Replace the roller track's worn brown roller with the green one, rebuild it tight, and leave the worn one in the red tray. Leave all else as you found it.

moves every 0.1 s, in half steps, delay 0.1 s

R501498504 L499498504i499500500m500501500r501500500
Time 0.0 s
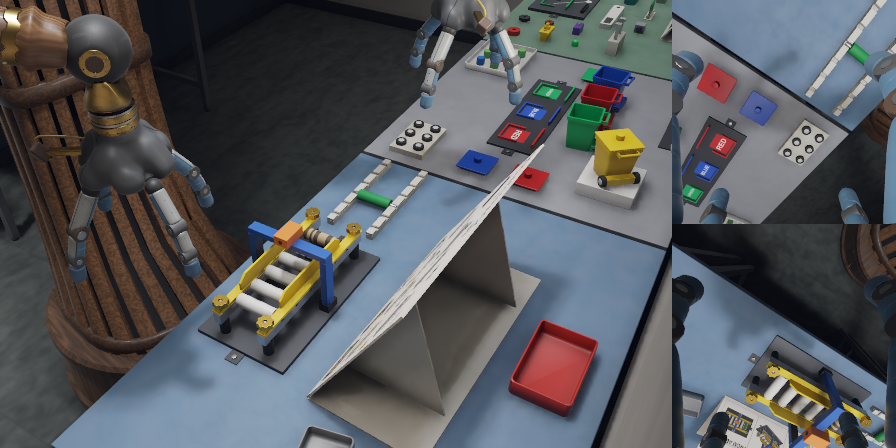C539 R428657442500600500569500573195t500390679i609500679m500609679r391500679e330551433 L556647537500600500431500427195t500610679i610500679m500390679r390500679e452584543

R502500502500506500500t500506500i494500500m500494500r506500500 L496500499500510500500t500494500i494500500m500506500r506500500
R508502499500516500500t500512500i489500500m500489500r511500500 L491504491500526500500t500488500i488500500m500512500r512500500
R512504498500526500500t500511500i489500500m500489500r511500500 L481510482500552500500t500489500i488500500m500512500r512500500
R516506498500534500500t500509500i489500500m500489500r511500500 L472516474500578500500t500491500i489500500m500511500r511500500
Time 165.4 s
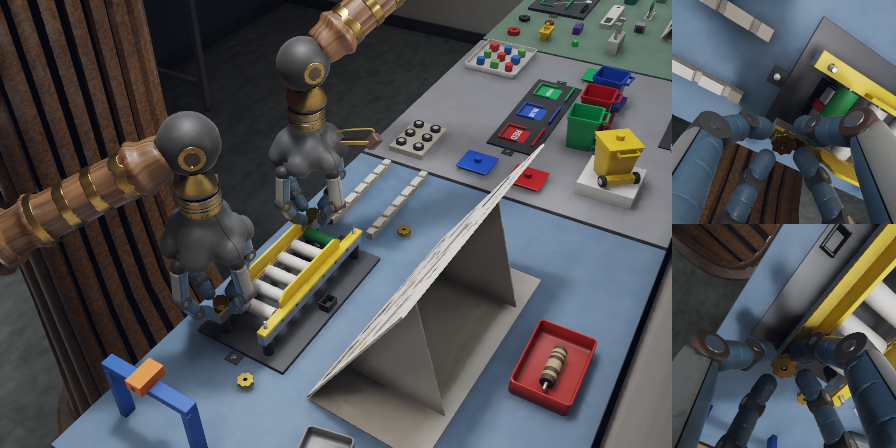C539 R451687437501600500575500434036t500471679i525499676m503527678r472501679e353643415 L486687491500600500567500426037t500528679i528498679m500471679r473501679e557558540

Ri507502503m496502501 Li501502500r499499500
Ri508502503 Lm500501500
R500496502i508502504 L498496500
R498480502i509501504e514498486 L498478502
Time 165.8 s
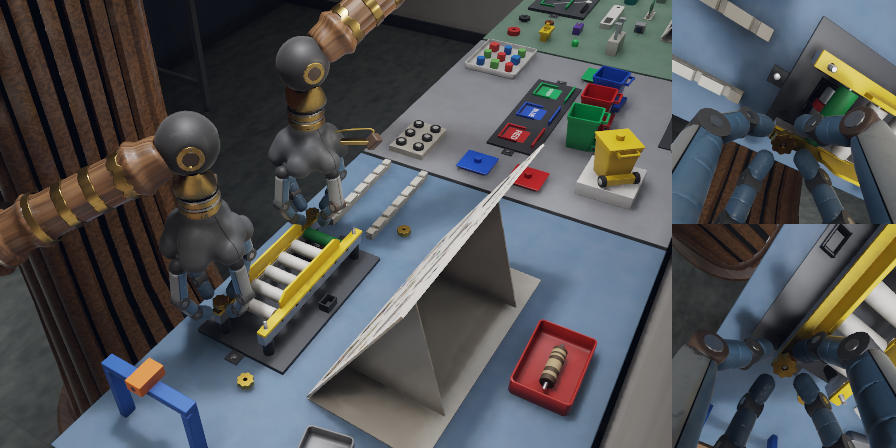C539 R451686437501600500575500434037t500472679i530501679m500528679r472500679e353643415 L486686491500600500567500426037t500528679i528500679m500472679r472501679e557558539

R498466502500496502500e523492464 L500464502500496500500
R500470498500478502500i499499500e526478438 L507470503500478500500
R503484492498458500500i495499498e527464417 L517484504500456500500
R509494479500436500500e526456410 L537494505500432500500
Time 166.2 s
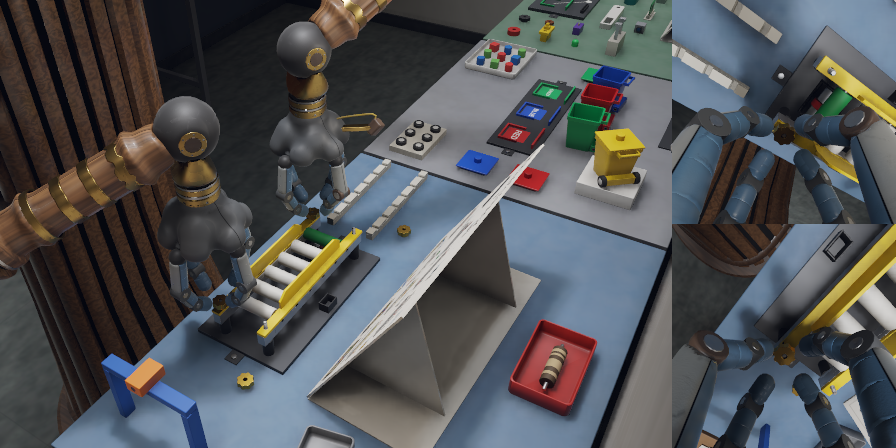C539 R452681436500600500585500448037t500472679i532500680m500528679r472500679e358638402 L488681492500600500579499439037t500528679i528500679m500472679r472501679e558556546

R515502464500418500500e524450410 L556502508500412500500
R518506457500408500500e523442408 L566506509500404500500
R518506453502404500500i499500500e525432404 L568508511500400500500
R517508451502404500500e527422405 L570508510500398500500
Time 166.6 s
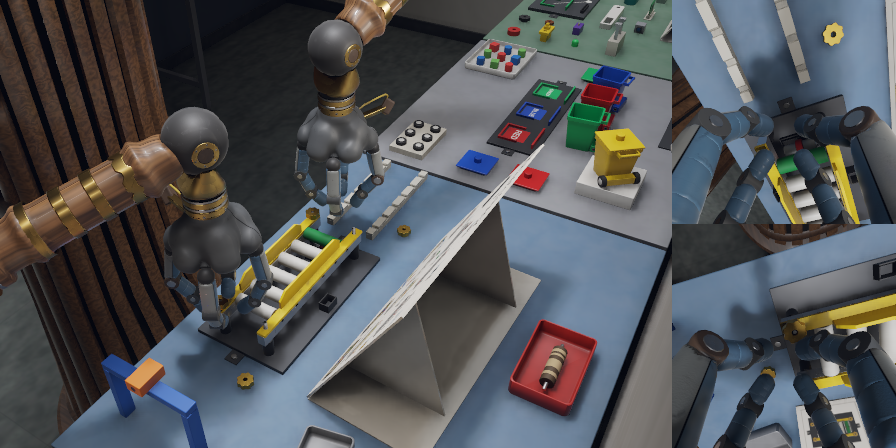C539 R456682426499600500597501523037t500472679i529500679m500528679r472500679e364625381 L504682494500600500599500517037t500528679i528500679m500472679r472501679e556564568

R517508451500404498500e530416411 L568508509500398498500
R518508453500404498500e533414419 L568508509500400498500
R518510455502402500500e536412426 L568508509500400498500
R514514460502402500500e537414436 L566512509500400498500
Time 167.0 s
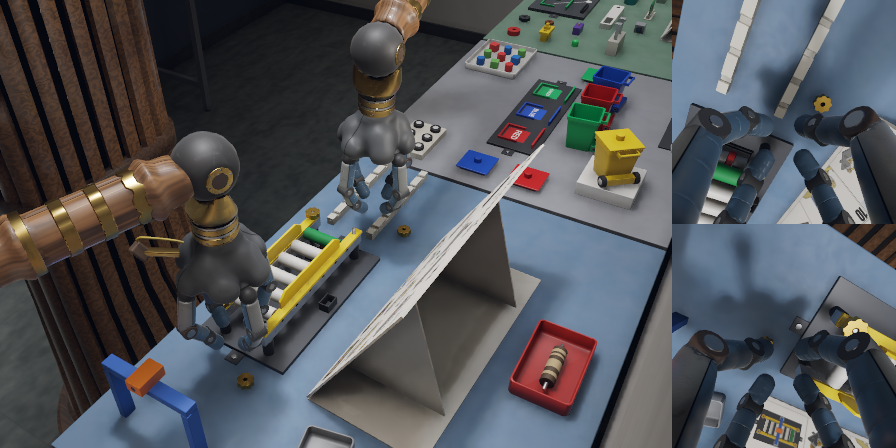C539 R461685415500600500555500584037t500472679i528500679m500528679r472500679e372606363 L520684495500600500558500582037t500528679i528500679m500472679r472501679e550575587

R511522466500404498500 L558518508500400498500
R505532481500408498500 L539532505500402498500
R501536492502416500500e539452474 L521540503500412498500
R497532496502438500500e521484491 L508536503500436498500
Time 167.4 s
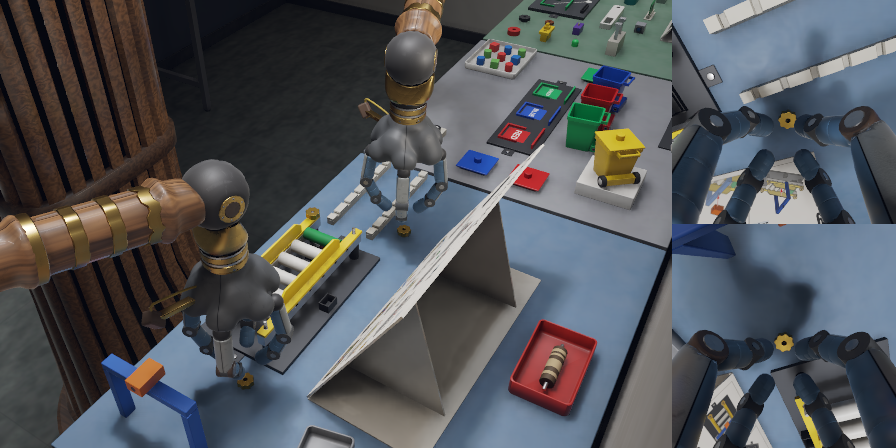C539 R462691412500600500497500600037t500472679i528500679m500528679r472500679e381591354 L528690496499600500497500600037t500528679i528500679m500472679r472501679e539591596

R496520501500462498500e508498499 L500524500500460498500
R496508501500482498500e506498499 L496512501500482498500
R498500500e504498499 L498502500500496498500
R498498500500500500500e502502502 L498500500
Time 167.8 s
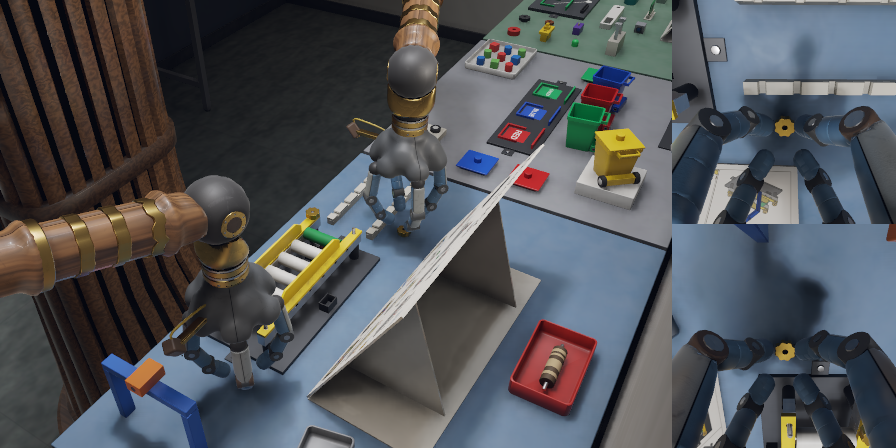C539 R462694411500600500478500598037t500472679i528500679m500528679r472500679e382591353 L528694496500600500478500598037t500528679i528500679m500472679r472501679e536597597

hold
R498504502 L498504502
R496520503 L498520502
R496534503t500504500i497500500m500497500r503500500 L498534502t500497500i497500500m500504500r503499500
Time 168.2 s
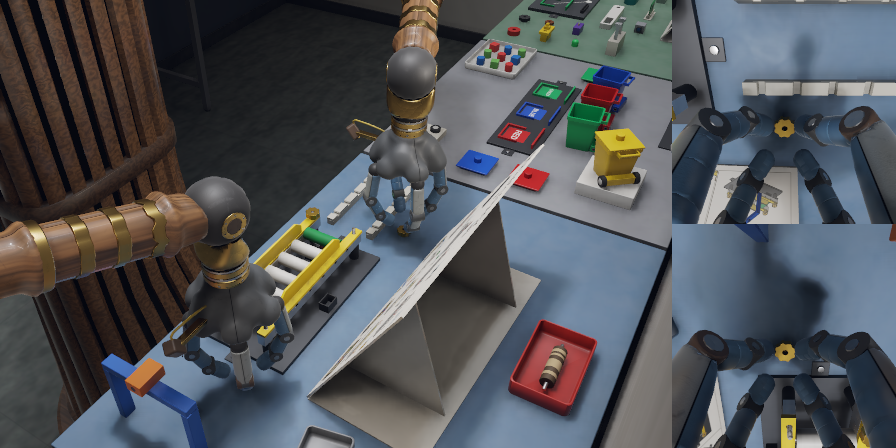C539 R462696412500600500479500598037t500472679i528500679m500528679r472500679e382592354 L528696496500600500478500598037t500528679i528500679m500472679r472501679e536597596

R498540502t500505500i495500500m500495500r504500500 L498538500t500495500i495500500m500506500r505499500
R498534502t500505500i495500500m500495500r504500500 L498532500t500495500i495500500
R498518500t500505500i495500500m500495500r505500500 L498518502t500495500i495500500m500506500r505500500
Rt500505500i495500500m500495500r505500500 Lt500495500i495500500m500506500r505500500
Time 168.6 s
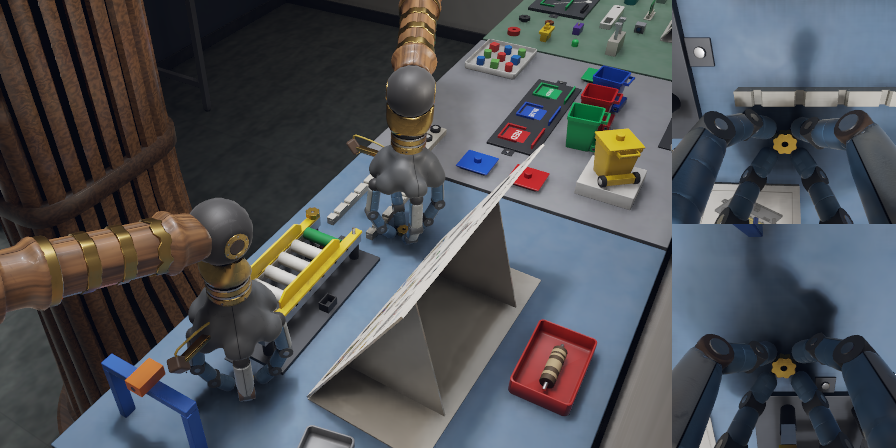C539 R462702412500600500479500598026t500478679i523500679m500523679r476500679e383595355 L528702496500600500479500598025t500523679i523500679m500478679r477500679e534600595

Rt500505500i495500500m500495500r505500500 Lt500495500i495500500m500505500r505500500
Rt500506500i495500500m500495500r505500500 Lt500499500i494500500m500501500r506500500
Rt500502499i498500499m500498499r501500499 Lt500498499i499500499m500503499r502500499
R498502502t500506496i492500495m500491495r508500495 L498502502t500494496i492500495m500510495r508500495
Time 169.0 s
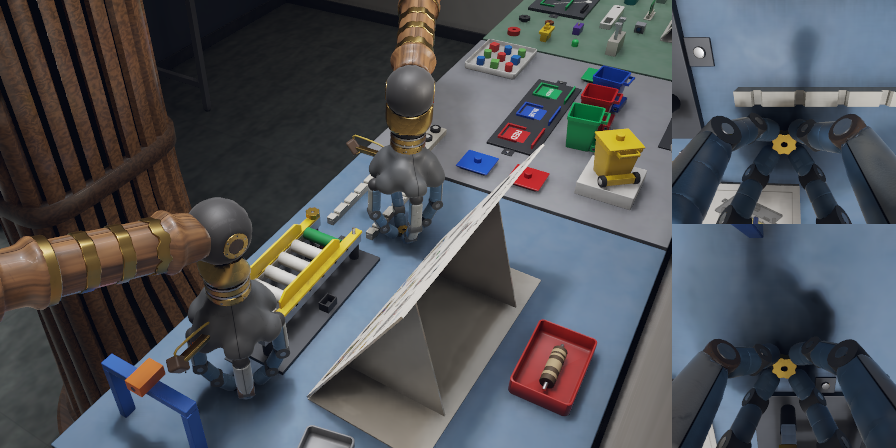C539 R462702412500600500479500598021t500481680i520500680m500521680r479500680e383595355 L528702496500600500479500598022t500521680i520500680m500479680r480499680e534600596

R498492502t500510493i485500491m500484491r514500491 L498492502t500489494i486500491m500517491r514501491
R498478500500496500500t500513492i482500489m500481489r518500490 L498478502500494500500t500487493i482500490m500520489r519501489
R498468500500478500500t500512493i483500490r516499491 L498462500500472500500
R498462502500456500500i483500491 L494454499500448500500r517500491
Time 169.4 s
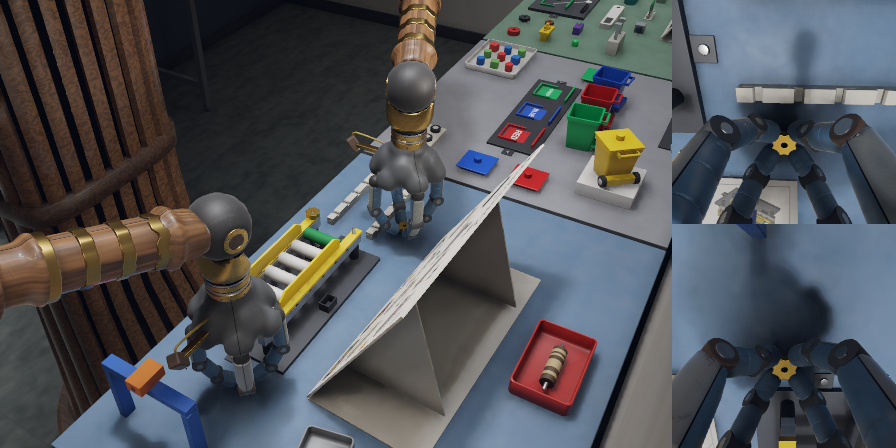C539 R462698412500600500467500594018t500482678i519500678m500520679r481501678e384591353 L528697496500600500464500593018t500519679i519500678m500481679r481500678e533601597

R499452504500432500500t500511494 L485450492500424500500
R501446506500418500500 L474448486500408500500e455560496
R506452515500414500500 L460458475500402500500e449572479
R512460527500412502500 L449470465500402500500
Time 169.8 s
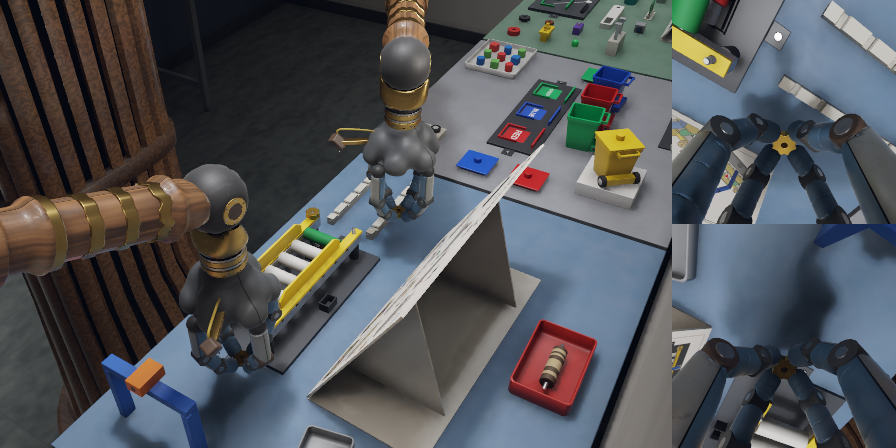C539 R463688413501600500423501564018t500482678i519500678m500520679r481500678e395573347 L523687493500600499417500556018t500519679i519500678m500481679r481500679e523613598

R519468536500412502500 L442478460502402500500
R522474543500414500500 L438480458502404500500
R520480544500420500500e581460515 L438482460502408498500
R520486542502428500500e573464518 L442484464500412498500
